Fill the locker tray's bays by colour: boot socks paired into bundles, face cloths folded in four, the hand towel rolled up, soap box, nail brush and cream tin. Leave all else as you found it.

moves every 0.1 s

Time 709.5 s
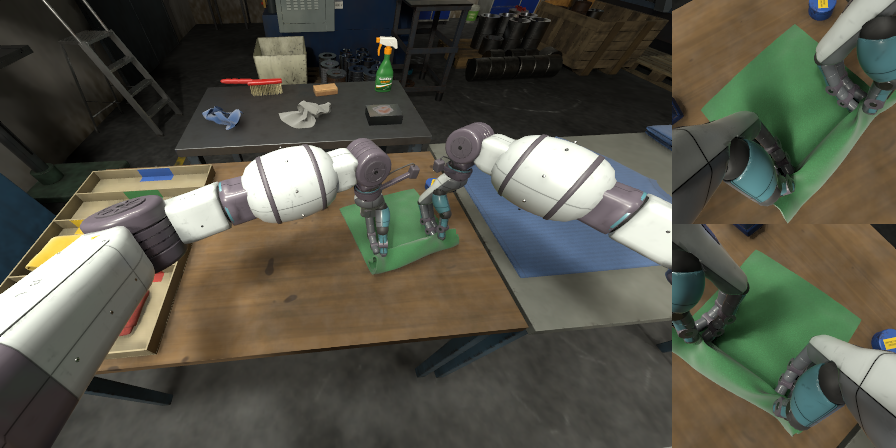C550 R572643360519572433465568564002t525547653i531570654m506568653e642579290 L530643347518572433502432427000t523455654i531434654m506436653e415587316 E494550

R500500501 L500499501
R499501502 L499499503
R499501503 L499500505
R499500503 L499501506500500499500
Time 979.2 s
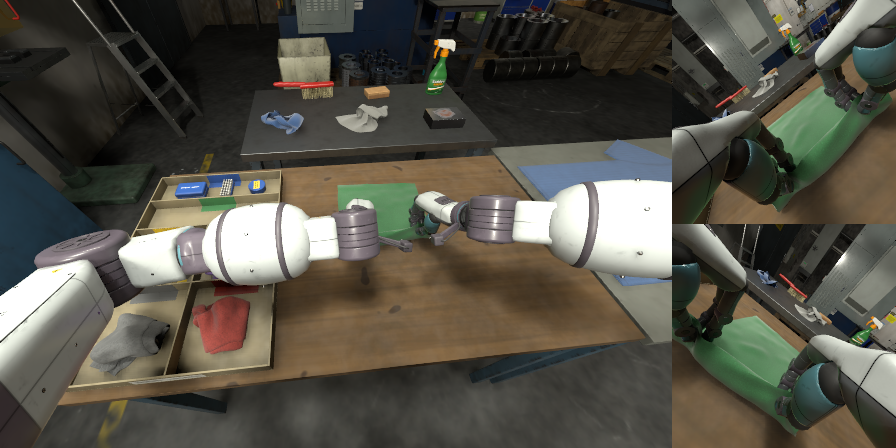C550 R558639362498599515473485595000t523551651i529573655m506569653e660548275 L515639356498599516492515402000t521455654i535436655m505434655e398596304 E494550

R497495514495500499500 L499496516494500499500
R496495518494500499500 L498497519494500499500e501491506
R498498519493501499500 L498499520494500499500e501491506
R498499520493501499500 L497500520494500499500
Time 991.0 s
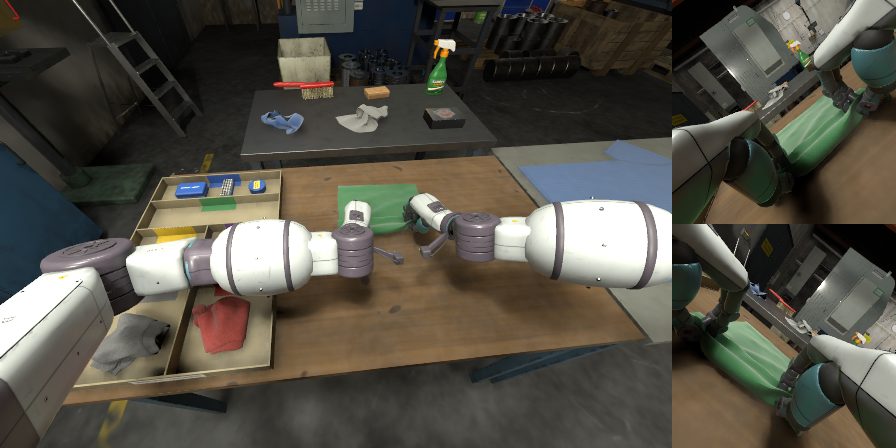C550 R556646371497594535474465590003t524550651i530575655m506573654e657555278 L513646365497594535491535407003t524450651i529426654m506427654e398599302 E494550

Lm500508497
R500499501499500500500 L500500501
R500497502498500500500 L500498502498500499500
R501494503496500500500t501520492 L500494503496499499500t501480492
R500492505494500500500 L500491505494499499500
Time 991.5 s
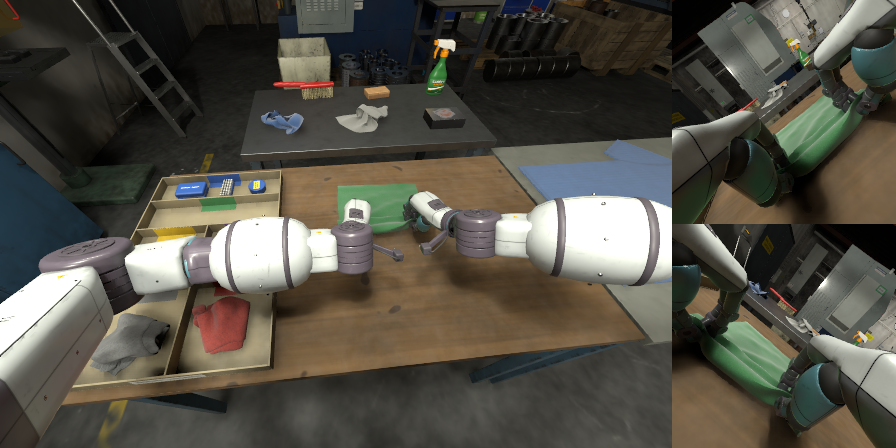C550 R556645372497595533474468591003t524550651i530575655m506573654e657554278 L513645365497595533492532406003t524450651i529426654m506427654e398598302 E494550

R499490507493500499500 L501490507493500500500
R499490509492500499500 L500490508492500499500
R499491510492500499500 L499491509493500499500
R500492510493500500500 L499491509493500499500e501489507
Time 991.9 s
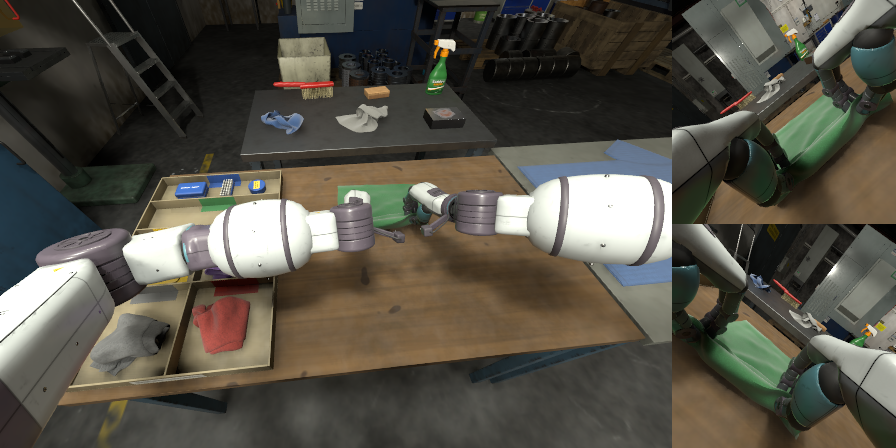C551 R556641375498597523474478594003t524550651i530575655m506573654e656550281 L513641368498597523492523403003t524450651i529426654m506427654e398595305 E494550

R499493509493500500500 L499492510493500500500e502489508
R499493510494500499500 L499492510494500499500e502490507
R499493511494500499500 L499494511494500499500
R499494511494500499500i499481493 L498495512494500499500
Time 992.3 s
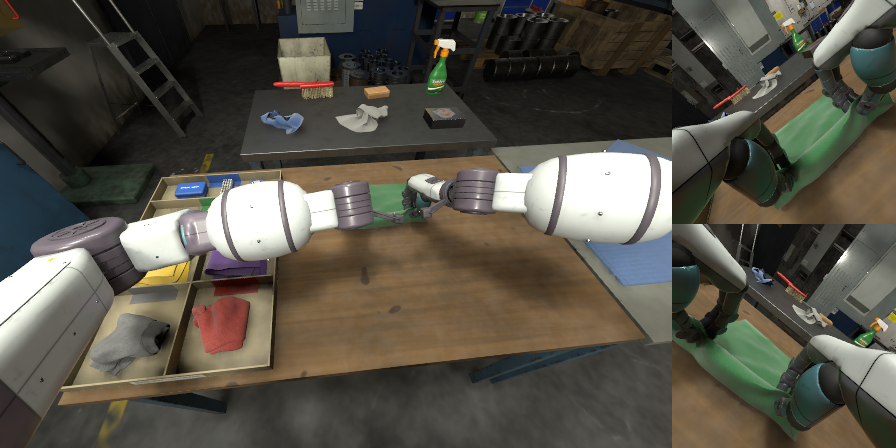C550 R556639378499599515473485595003t524550651i530574655m506573654e654546285 L513639371499599515492515401003t524450651i529427654m506428654e399591307 E494550

R498496511494501500500 L499496513495500499500
R498499512495500500500e491491514 L499498513495500499500
R498501513495500499500e490492515 L499500513495500500500
R498500515495500499500e489493515 L499500515495500500500
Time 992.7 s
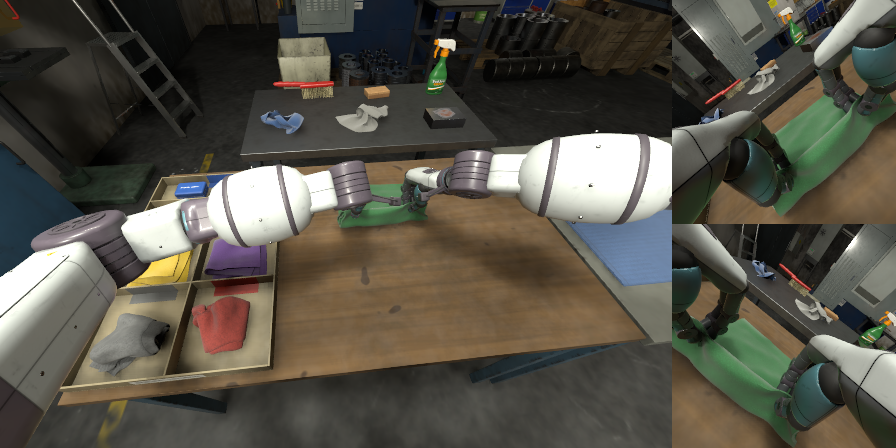C550 R555638383499600506473494596003t523549651i529574655m506572654e650543291 L513637376499600506492506401003t524451651i529427654m506428654e401589309 E494550

R498500513495500499500 L499501513495500499500i501518494
R500500509495500500500 L499501509495500499500
R500500503494500499500 L499501502495500499500m500507497
R501498498494500499500 L500498497494500499500t500478491i499518493m500508497
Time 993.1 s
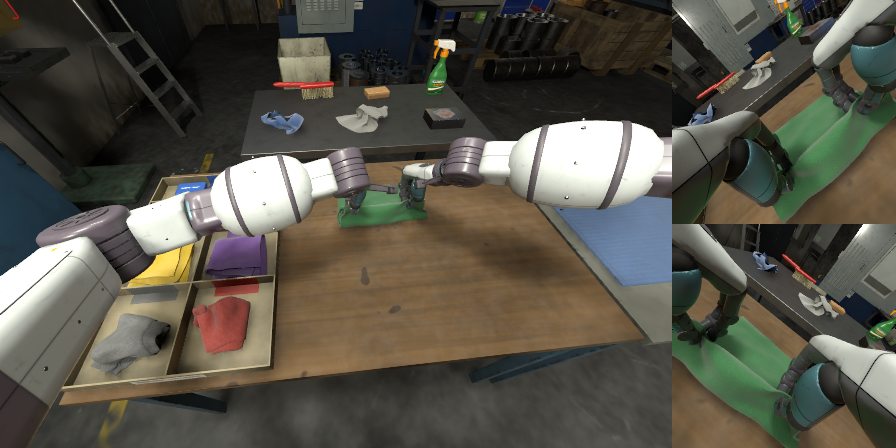C551 R555638386500600499474501596003t523549651i529574655m506572653e647542295 L512639380500600499492499400003t525451652i531428654m506428654e402588310 E494550

R500497494494500499500m500492497 L500498494494500500500
R501498492495500500500i501481493 L501498493495500500500
R500498494497500500500t501522491 L501499494497500500500t500477491
Ri500481493
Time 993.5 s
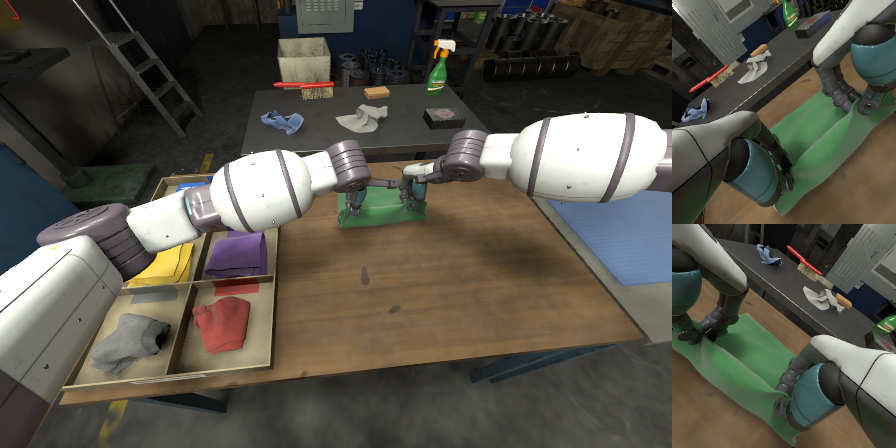C551 R555638383501600492473508596003t524548652i530573655m505571654e647540295 L513638377501600492492492401003t524452652i530428654m506429654e403588311 E494550

Rt501523491m501492497 L500500499499500500500
R500499500499500500500
Li499518493
R500500500
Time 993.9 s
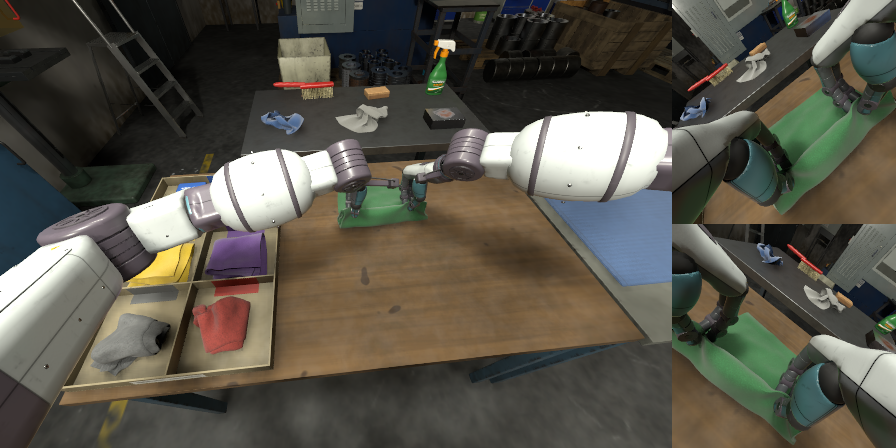C551 R555637383501600491474509596003t524548652i530573655m506571654e647540295 L513638377501600491492492401003t524451652i530428654m506429654e403587311 E494550

Ri499481493
hold
hold
R500501501498500500500t501524490 L500501501497500500500
R501501502495500499500m501492496 L499501502494500499500
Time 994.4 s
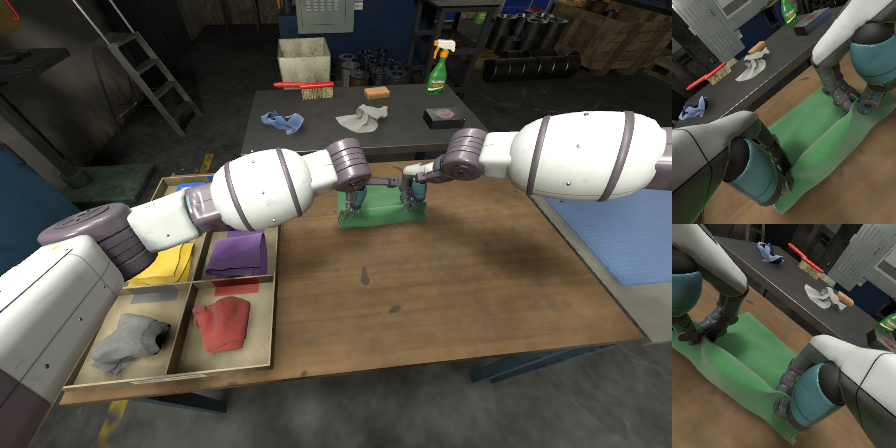C550 R555638383501599489473510596003t524548652i530573655m506571654e647540296 L513638377501599489492489401003t524451652i529428654m506429654e403587311 E494550

R501502504491500499500 L499501503491500499500
R501503505488500499500e487492516 L499501504488500499500
R500503505486500498500 L499502504486500498500e508495507
R500502505486500498500m500492497 L499502504486500498500t501476490
